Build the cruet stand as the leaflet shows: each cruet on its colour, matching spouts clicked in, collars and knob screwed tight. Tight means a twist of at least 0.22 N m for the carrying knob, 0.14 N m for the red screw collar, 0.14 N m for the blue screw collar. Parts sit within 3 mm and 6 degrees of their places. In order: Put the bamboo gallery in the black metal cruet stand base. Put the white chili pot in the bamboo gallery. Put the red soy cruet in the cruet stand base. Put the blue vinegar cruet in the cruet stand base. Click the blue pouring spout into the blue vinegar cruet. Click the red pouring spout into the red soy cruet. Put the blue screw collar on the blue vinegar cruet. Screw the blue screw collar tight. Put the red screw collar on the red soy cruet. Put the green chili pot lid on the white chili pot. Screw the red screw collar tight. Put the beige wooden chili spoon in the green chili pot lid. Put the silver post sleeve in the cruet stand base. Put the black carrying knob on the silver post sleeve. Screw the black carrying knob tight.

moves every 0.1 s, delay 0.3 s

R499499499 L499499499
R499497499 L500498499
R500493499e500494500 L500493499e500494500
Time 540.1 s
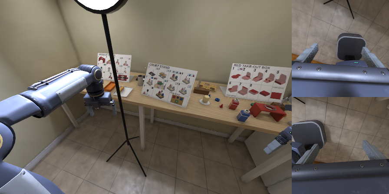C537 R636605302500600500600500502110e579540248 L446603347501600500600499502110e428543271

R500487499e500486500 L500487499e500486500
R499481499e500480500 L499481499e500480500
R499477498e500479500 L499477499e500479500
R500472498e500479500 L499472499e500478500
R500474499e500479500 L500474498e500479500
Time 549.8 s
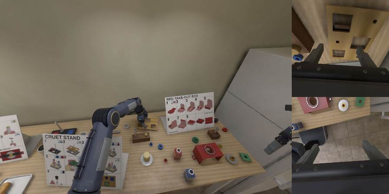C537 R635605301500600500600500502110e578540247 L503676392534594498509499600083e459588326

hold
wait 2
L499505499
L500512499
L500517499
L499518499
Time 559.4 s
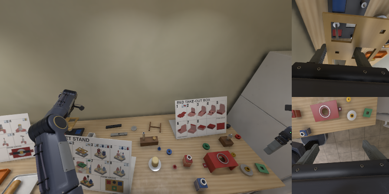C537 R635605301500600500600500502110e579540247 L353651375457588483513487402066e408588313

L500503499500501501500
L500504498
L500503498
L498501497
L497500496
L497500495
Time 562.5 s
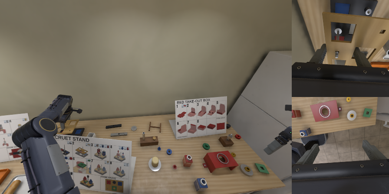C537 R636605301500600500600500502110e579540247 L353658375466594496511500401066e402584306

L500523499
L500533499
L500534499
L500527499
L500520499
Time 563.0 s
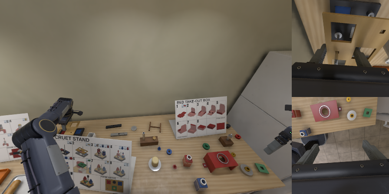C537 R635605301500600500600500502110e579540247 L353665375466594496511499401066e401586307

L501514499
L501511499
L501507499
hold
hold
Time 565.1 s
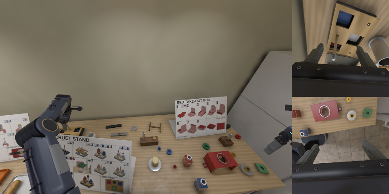C537 R636605301500600500600500502110e579540247 L356657374474596491537501407084e403586308

L550494484504475495500
L552501484505475495500
L548510485506475495500
L543521487506472495500
L533534491506472496500
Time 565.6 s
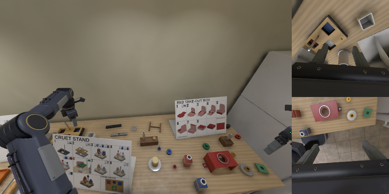C537 R635605301500600500600500502110e579540248 L382646366491599490582502442062e407568297

L520544495506474497500
L509542497505481498500
L503532499502491499500
L502521499501498499500
L500509499
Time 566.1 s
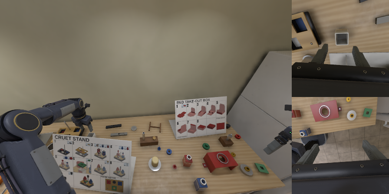C537 R635605302500600500600500502110e579540248 L399660362500600498599500484062e409564295

hold
hold
hold
hold
L499508499
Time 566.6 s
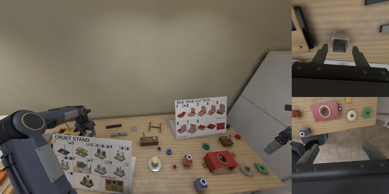C537 R635605302500600500600500502110e579540248 L400670362501600501600499492062e408567297

L499516500499499500500
L499517500
L499513499
L499508498
hold
hold
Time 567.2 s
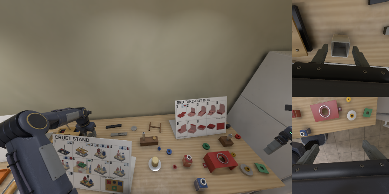C537 R635605302500600500600500502110e579540247 L400675362501600500600499492062e407570300

L501499499501500500460
L501499499501500500460
L500499499500500500460
hold
L500499500500500500460
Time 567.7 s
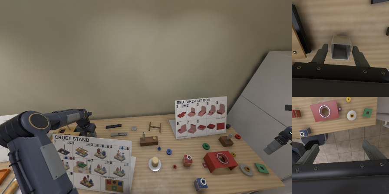C537 R635605302500600500600500502110e579540248 L400678362501600500600499492062e407571300

L500499499500500500490
L500499499500500500490
L500499499500500500490
hold
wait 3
L500489499
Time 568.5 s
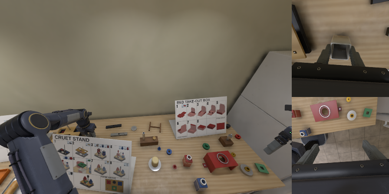C537 R635605302500600500600500502110e579540248 L399677362501600500600499492045e407571300

L500477499
L500464499
L500457499
L500460499
L500472499
L499485499
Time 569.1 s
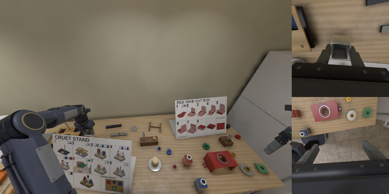C537 R635605301500600500600500502110e579540247 L399664362501600500600499493045e409565295

hold
L500499499
hold
L500497499
L500487499
L498474500501499500500
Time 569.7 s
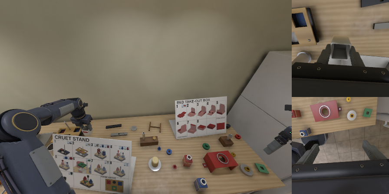C537 R635605302500600500600500502110e579540248 L399656362501600500600499492045e410562293

L489462500501497499500
L479456499501496498500
L465464498501496498500
L453476497502496499500
L447490497501496499500
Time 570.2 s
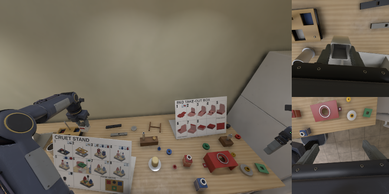C537 R635605302500600500600500502110e579540248 L396644362502600501600498495045e411559290

L445498497501496499500
L446507497502496499500e478525508
L449516497502496500500e477528508
L458529497502495500500
L470541498502495499500
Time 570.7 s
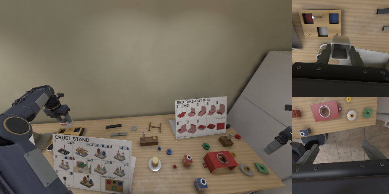C537 R635605302500600500600500502110e579540248 L370636361505600504600495503045e405564290

L483547499501496499500
L492547499501497500500
L499534499
L501522499
L501508500
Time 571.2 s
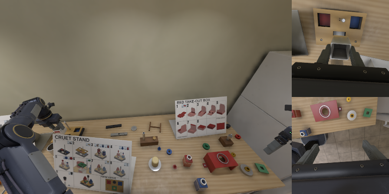C537 R636605302500600500600500502110e579540248 L353656360506600506599493511045e394579294

L501502499
hold
hold
L501502499501500499500
L502505499501501499500
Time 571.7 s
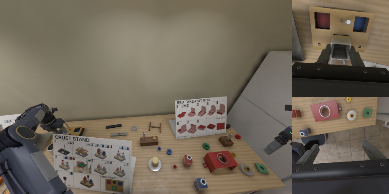C537 R636605302500600500600500502110e579540248 L352664360506600507599494511045e393583295

L502505498
L501503498
L500501498
L499500497
L499499497
L499499497
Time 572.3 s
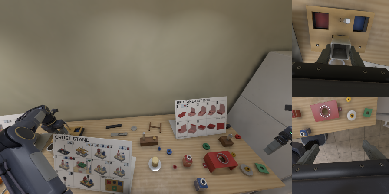C537 R636605302500600500600500502110e579540248 L353667360507599508599493510045e392583295

L500500498
L500502499
L502504501496500503500
L504505502493500506500
L504503502495500504500
